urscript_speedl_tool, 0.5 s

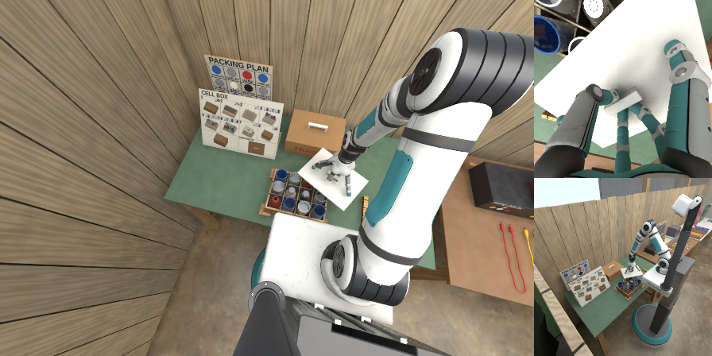R 297 806 394, 0 100 0, 69 0 72, 16, tips 0 -16 146, 89 -29 145, 9 13 146, -10 13 146, -100 -32 140. Base. Camera 965, 0 90 43, 100 0 0

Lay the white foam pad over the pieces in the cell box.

speedl(in_tool([0.087, -0.168, 0.004, -0.01, 0.00, -0.63]), a=5)
rq_move(253)
set_thumb([0.000, 0.000, 0.000])
set_index([0.000, 0.000, 0.000])
set_middle([0.002, -0.001, 0.001])
set_ring([-0.002, -0.002, 0.001])
set_little([0.000, 0.000, 0.000])
set_base([0.000, 0.000, 0.000])
